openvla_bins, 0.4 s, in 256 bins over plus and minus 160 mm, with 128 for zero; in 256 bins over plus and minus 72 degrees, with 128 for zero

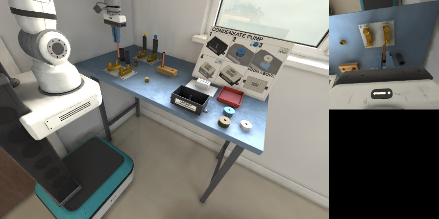R -260 -379 805, -9 76 64, -84 -41 37, 9. Camera 1222, 9 -76 -64

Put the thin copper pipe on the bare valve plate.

118 129 133 128 128 128 17
